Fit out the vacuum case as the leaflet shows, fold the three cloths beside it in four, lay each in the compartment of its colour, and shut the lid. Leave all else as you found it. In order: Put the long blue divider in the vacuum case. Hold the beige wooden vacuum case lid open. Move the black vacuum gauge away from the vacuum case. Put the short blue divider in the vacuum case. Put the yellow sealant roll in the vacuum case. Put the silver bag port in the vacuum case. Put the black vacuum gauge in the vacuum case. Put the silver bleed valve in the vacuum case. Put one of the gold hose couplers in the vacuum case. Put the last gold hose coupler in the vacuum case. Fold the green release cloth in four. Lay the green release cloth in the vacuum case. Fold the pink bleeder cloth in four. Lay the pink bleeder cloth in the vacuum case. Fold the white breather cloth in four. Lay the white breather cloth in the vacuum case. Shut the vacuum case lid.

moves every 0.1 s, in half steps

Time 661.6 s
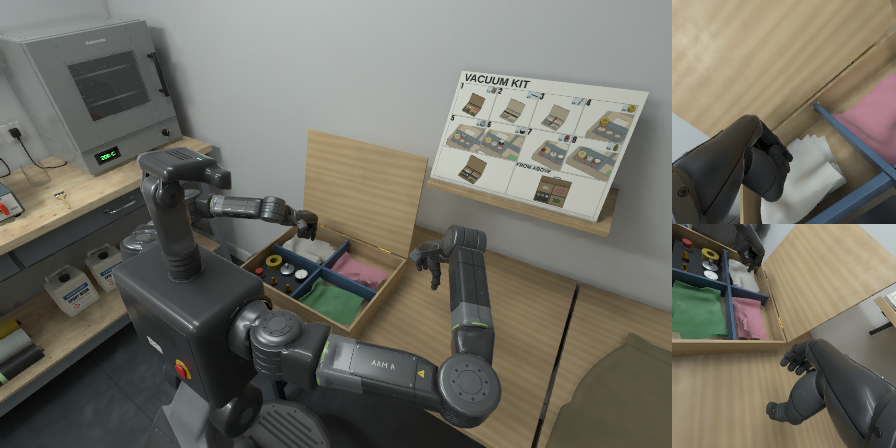C537 R549678426500600500476500597058t515510625i521583625m504583625r488583622l472586610e542647330 L465703502506600507435510425000t521456580i518452625m506456574r490460566l478461559e368662499

L480502502496492504500
L492500500498498502500
hold
hold
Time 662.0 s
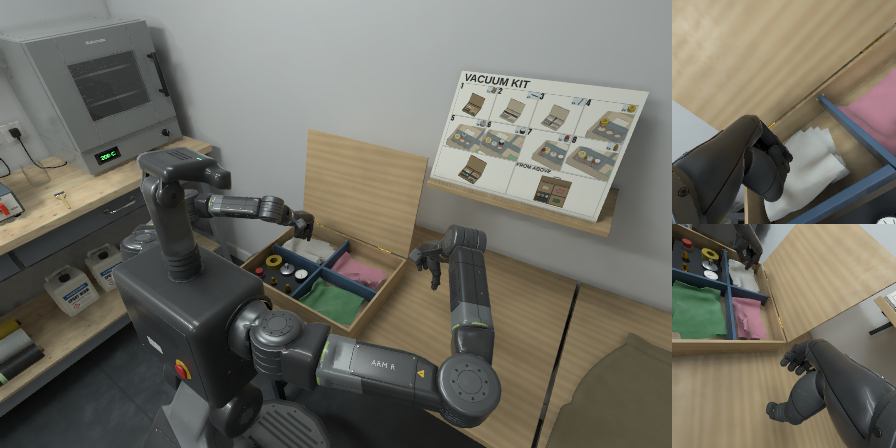C537 R549678426500600500476500597058t515510625i521583625m504583625r488583622l472586610e542647330 L462704502504600506437507422000t521456580i518452625m506456574r490460566l478461559e367662499

Li499499500
Lt507495504i498484504m500500505r500501501
Lt520479508i497450502m499489532r499500518l500501506
Lt530464506i503422488m497446551r497477546l497494528
Lt529456497i506424473m498403530r494426548l487459544
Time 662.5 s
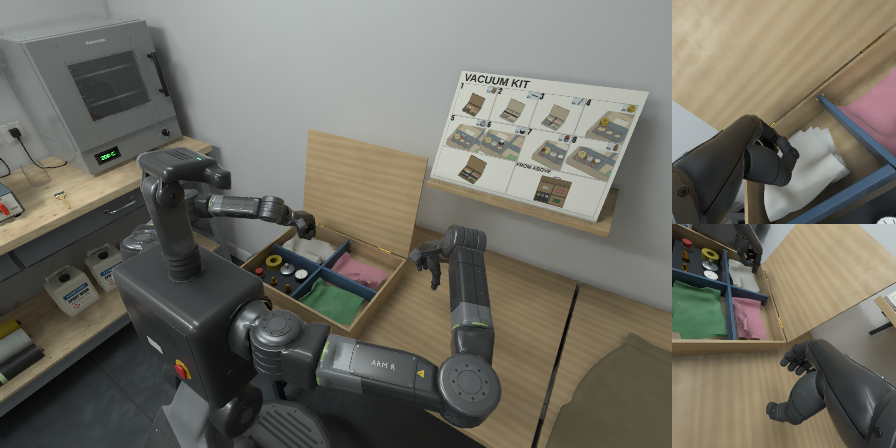C537 R549678426500600500476500597058t515510625i521583625m504583625r488583622l472586610e542647330 L462704502504600506437507422000t539438590i515408627m505446607r489460587l479462568e367662499

Lt517458484i507449470m500402496r493399514l479424525
Li509476479m501439476r495418486l484426501
Lt500487489i506496496m501487491r499470486l495458487
Lt496497499i504504504m500507506r500496497l501485489
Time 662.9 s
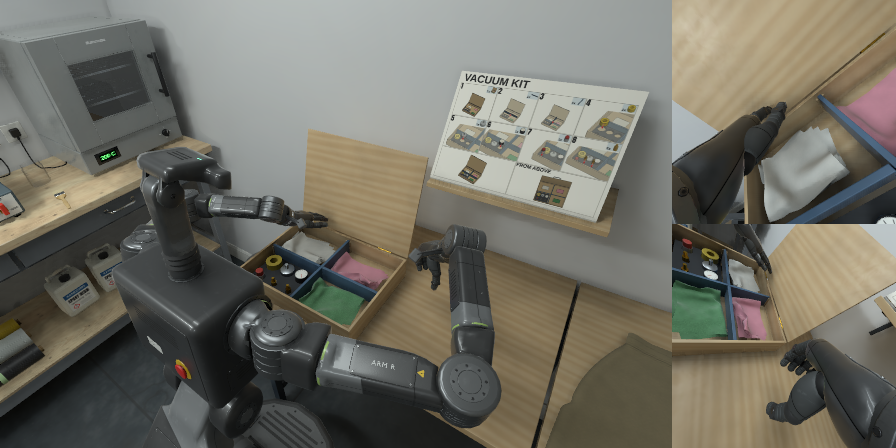C537 R549678426500600500476500597058t515510625i521583625m504583625r488583622l472586610e542647330 L462704502504600506437507422029t558397574i526358598m505350606r483361603l459385592e367662499

Lt496508510i502515513m500555522r501524515l501503502
Lt489516517i503519515m500597495r505575508l507541514
Lt481521517i503521514m501595455r507598470l516577493
Lt479517511i502515509m503555438r506574445l517572463
